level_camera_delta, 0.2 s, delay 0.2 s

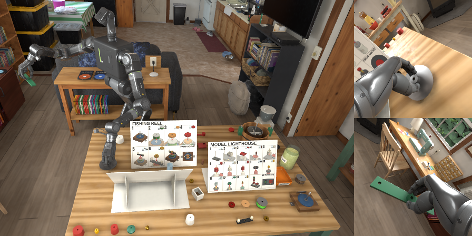R -1078 874 1644, -4 100 -2, -78 -5 -62, 20, tips 15 27 124, 24 61 126, 7 64 125, -10 43 56, -22 42 51. L -373 1135 1066, 0 100 -6, 8 6 100, 29, tips 15 -25 125, 23 -69 126, 7 -69 126, -10 -40 66, -21 -39 60. Base. Camera 1161, 3 58 81, 100 -6 0

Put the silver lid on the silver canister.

R500499500500500500485t503518495i499492497m500492497r500499500l500500500 L500501500500500500479t500495499i500507500m500508499l500500499 B500500500
